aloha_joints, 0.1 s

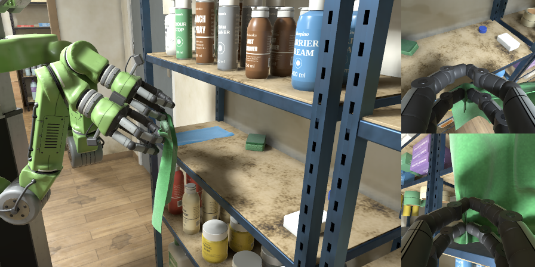R joints -22 -15 84 95 120 135 41, 518 -67 186, 84 16 -53, -20 98 -3, 0, tips 18 -3 147, 18 6 149, -18 4 147, -18 -10 147. L joints -41 -9 89 86 67 150 -140, 478 87 218, 82 22 -53, 26 -96 0, 0, tips 18 2 147, 18 -7 148, -18 -10 148, -18 5 148. Torso joints 476. Camera 818 -678 452, -28 90 -34, 95 30 0
[-0.720, -0.149, 1.549, 1.508, 1.172, 2.624, -2.437, 0.00, 0.018, 0.002, 0.147, 0.018, -0.007, 0.148, -0.018, -0.010, 0.148, -0.018, 0.005, 0.148, -0.384, -0.258, 1.470, 1.656, 2.088, 2.355, 0.713, 0.00, 0.018, -0.003, 0.147, 0.018, 0.006, 0.149, -0.018, 0.004, 0.147, -0.018, -0.010, 0.147, 0.476]

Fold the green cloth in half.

[-0.719, -0.140, 1.544, 1.509, 1.158, 2.642, -2.459, 0.00, 0.018, -0.027, 0.128, 0.018, 0.033, 0.118, -0.018, 0.031, 0.119, -0.018, -0.036, 0.117, -0.386, -0.256, 1.473, 1.653, 2.070, 2.368, 0.737, 0.00, 0.018, 0.027, 0.128, 0.018, -0.037, 0.116, -0.018, -0.036, 0.118, -0.018, 0.030, 0.120, 0.477]
